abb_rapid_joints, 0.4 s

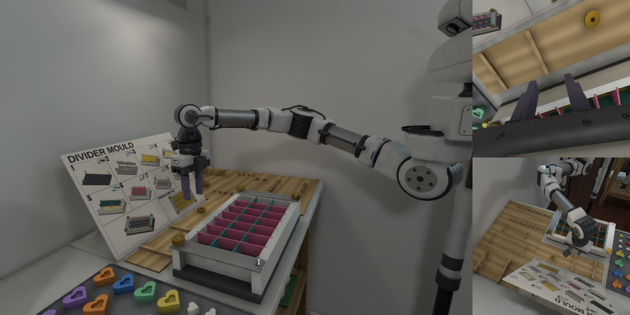R joints 27 105 -88 76 -75 95 60, 821 124 119, 0 0 -100, -17 -99 0, 40. Torso joints 580. Base. Camera 401 711 397, 42 -88 -24, -91 -42 -3
MoveAbsJ [27.4,105.4,-88.2,76.4,-75.3,95.2,59.8], vmax, fine, tool0;
g_MoveTo 40.2;
Set_torso [579.7];
Set_base [0.0,0.0,0.0];

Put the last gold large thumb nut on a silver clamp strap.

MoveAbsJ [30.0,104.2,-87.2,74.0,-77.0,96.0,37.1], vmax, fine, tool0;
g_MoveTo 44.2;
